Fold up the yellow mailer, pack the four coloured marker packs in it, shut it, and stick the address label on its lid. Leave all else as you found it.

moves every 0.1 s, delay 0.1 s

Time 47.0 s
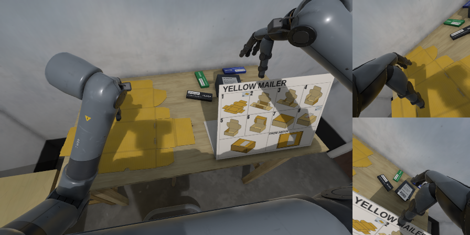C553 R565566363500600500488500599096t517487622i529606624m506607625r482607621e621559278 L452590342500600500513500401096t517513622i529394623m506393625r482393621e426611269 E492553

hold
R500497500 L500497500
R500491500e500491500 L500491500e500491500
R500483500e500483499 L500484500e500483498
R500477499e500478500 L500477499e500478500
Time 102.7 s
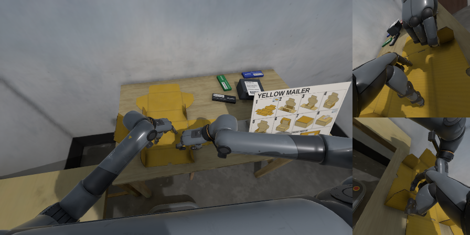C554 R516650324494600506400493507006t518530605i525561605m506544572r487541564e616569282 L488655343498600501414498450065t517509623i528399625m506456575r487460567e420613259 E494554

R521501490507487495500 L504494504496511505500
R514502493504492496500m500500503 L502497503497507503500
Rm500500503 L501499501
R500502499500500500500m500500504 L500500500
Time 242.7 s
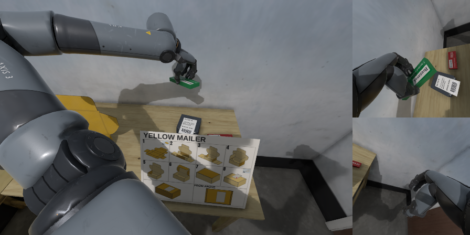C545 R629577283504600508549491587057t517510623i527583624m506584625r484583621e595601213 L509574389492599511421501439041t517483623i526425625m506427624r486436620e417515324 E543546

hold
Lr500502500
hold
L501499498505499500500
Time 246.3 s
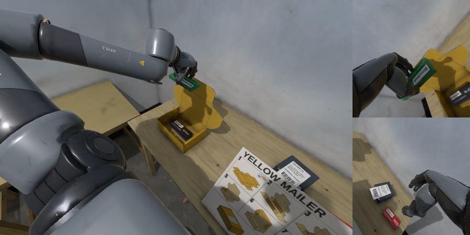C545 R629577283504600507549492587057t517510623i527583624m506584625r484583621e595601212 L509574388492593537422517440041t517484623i526425625m506427624r486435621e416510317 E543546

hold
hold
hold
L500500500
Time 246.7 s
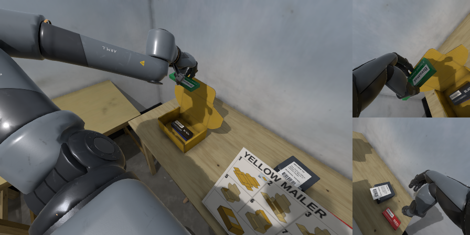C545 R629577283504600507549492587057t517510623i527583624m506584625r484583621e594601212 L509574388492593537422517440041t517484623i526425625m506427624r486435621e415510317 E543546

hold
hold
hold
L500523499
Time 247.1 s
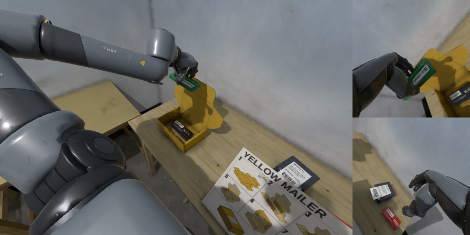C545 R629577283504600507549492587057t517510623i527583624m506584625r484583621e594601212 L509574388492593537422517440041t517484623i526425625m506427624r486435621e415510317 E543546

L499548499
L500559500
L501558501
L500557500501500500500
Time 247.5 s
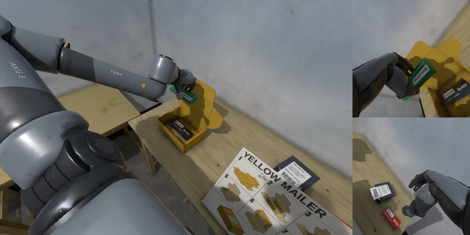C545 R629577283504600507549492587057t517510623i527583624m506584625r484583621e595601212 L509596388492593537422517440041t517484623i526425625m506427624r486435621e417520326 E543546

L499555498
L500555499
L501555501500501501500
L500556501
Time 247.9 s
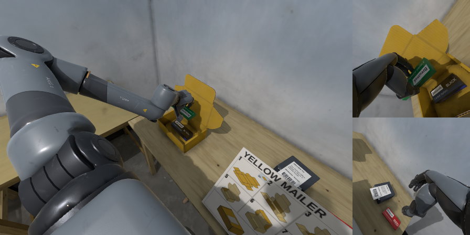C545 R629577283504600508549491587057t517510623i527583624m506584625r484583621e595601212 L509621388491592538422517440041t517484623i526425625m506427625r486435621e418537335 E543546

L499556501
L498554500
L498549500
L499536500e506527502
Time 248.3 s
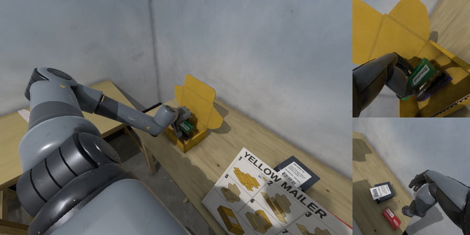C545 R629577283504600507549492587057t517510623i527583624m506584625r484583621e595601212 L509644388491592538421516440041t517484623i526425625m506427625r486435621e420555337 E543546

L500521500
L501507500
L500502499
hold
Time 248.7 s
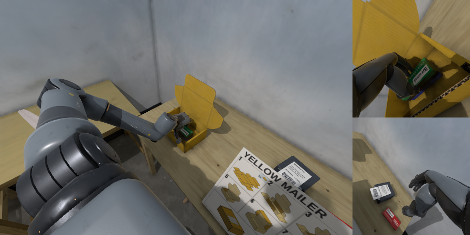C545 R629577283504600507549492587057t517510623i527583624m506584625r484583621e595601212 L509650388491592538421517441041t517484623i526425625m506427625r486435621e422559337 E543546

hold
Lt504474494i499518495m500507498
Lt501491499i500506499m500502499
Lt500501500i500499500m500499500
Lt500501500m500499500r500498500
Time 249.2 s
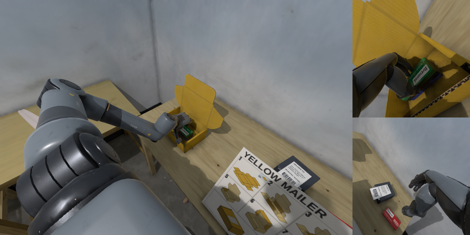C545 R629577283504600507549492587057t517510623i527583624m506584625r484583621e595601212 L509650388491592538421517441043t517484623i526423625m506427624r486435621e422559337 E543546

Lt500501500i500499500m500498500r500497500
Lt500502500i500499500m500497500r500497500
Lt500505500i500495500m500494500r499493500
Lt500509499i501490499m500489500r499484500
